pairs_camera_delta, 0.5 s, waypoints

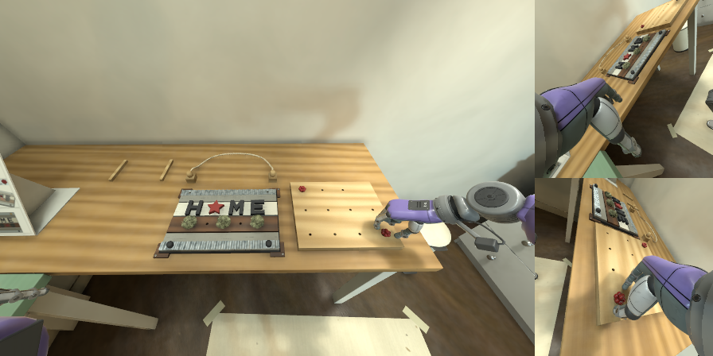R 349 152 516, 0 69 73, -85 -38 36, 23, tips 15 21 124, 15 73 126, 6 44 74, -10 40 66. L -458 248 306, 0 69 73, -50 63 -59, 66, tips 15 8 124, 15 -101 125, 6 -44 74, -10 -40 66. Base. Head 0 47. Camera 501, 0 -69 -73

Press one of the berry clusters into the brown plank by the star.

R: position x=+0 y=+3 z=+4 rotation rx=+0.1 ry=+0.0 rz=+0.0 grip=-6 thumb thumb_x=+0 thumb_y=+5 thumb_z=+0 index index_x=+0 index_y=-6 index_z=+0 middle middle_x=+0 middle_y=+0 middle_z=+0 ring ring_x=+0 ring_y=+1 ring_z=+0 | L: position x=+0 y=+0 z=+0 grip=+1 thumb thumb_x=+0 thumb_y=+0 thumb_z=+0 index index_x=-1 index_y=+0 index_z=+0 middle middle_x=+0 middle_y=+0 middle_z=+0 ring ring_x=+0 ring_y=+0 ring_z=+0 | base forward=+0 left=+0 turn_left=+0.0 | head pan=+0.0 tilt=+0.1
